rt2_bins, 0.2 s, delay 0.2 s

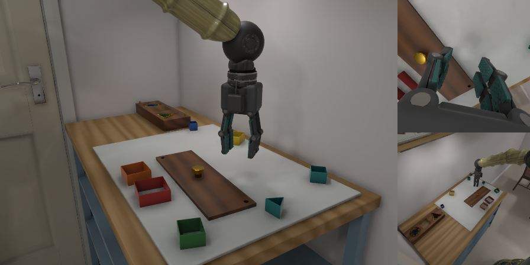R 573 -765 100, 1 0 -100, 7 -100 0, 50. Base. Camera -43 -1012 358, 82 48 -32, 50 -87 -2

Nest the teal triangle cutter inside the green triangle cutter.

0 107 99 126 128 128 128 140 128 128 128
